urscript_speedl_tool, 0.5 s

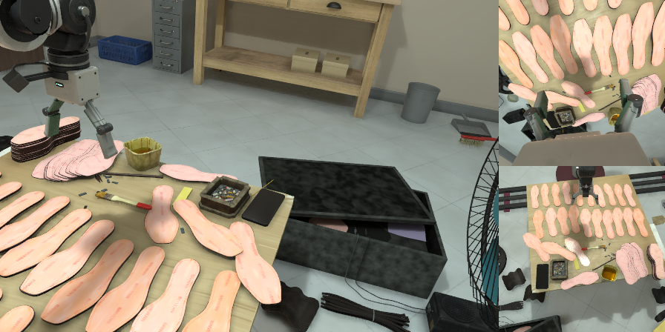R -286 357 634, 0 100 0, -91 0 42, 126. Base. Camera 625, 6 50 87, 99 -11 0

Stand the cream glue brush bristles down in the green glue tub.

speedl(in_tool([0.000, 0.000, 0.008, 0.00, 0.00, 0.00]), a=5)
rq_move(0)
set_base([0.000, 0.000, 0.000])
